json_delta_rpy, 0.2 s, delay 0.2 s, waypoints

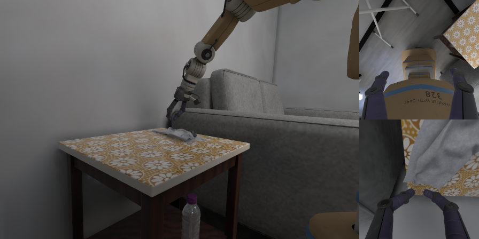R 338 -754 560, 35 -29 -89, 68 73 3, 18, tips 0 -17 146, 0 17 147. L 284 -10 919, 0 0 -100, 0 -100 0, 126, tips 0 75 146, 0 -74 147. Camera 386 98 650, -9 -99 -11, -100 9 3

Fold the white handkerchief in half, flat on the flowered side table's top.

{"right": {"position": {"x": 6.9, "y": 16.1, "z": 7.3}, "rotation": {"roll": 1.2, "pitch": 3.2, "yaw": 0.5}, "thumb": {"thumb_x": 0.0, "thumb_y": -0.6, "thumb_z": -0.2}, "index": {"index_x": 0.0, "index_y": -0.4, "index_z": -0.1}}, "left": {"position": {"x": 0.3, "y": -0.1, "z": 0.0}, "rotation": {"roll": 0.0, "pitch": -0.2, "yaw": 0.0}}}
